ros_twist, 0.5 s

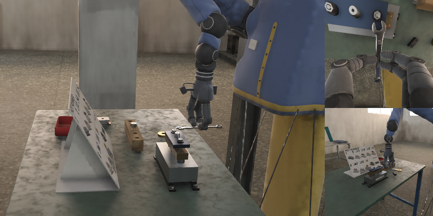R 523 191 144, 0 -4 -100, -13 -99 4, 5, tips 0 -16 159, 15 12 161, -15 12 161. Base. Camera 1184 1356 604, -39 -88 -29, -92 39 5

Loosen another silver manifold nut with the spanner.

twist: {linear: {x: 0.011, y: 0.000, z: -0.004}, angular: {x: -0.04, y: 0.00, z: -0.02}}
gripper: {position: 0.000}
thumb: {thumb_x: 0.000, thumb_y: 0.000, thumb_z: 0.000}
index: {index_x: 0.000, index_y: 0.000, index_z: 0.000}
middle: {middle_x: 0.000, middle_y: 0.000, middle_z: 0.000}
cmd_vel: {linear: {x: 0.000, y: 0.000}, angular: {z: 0.000}}
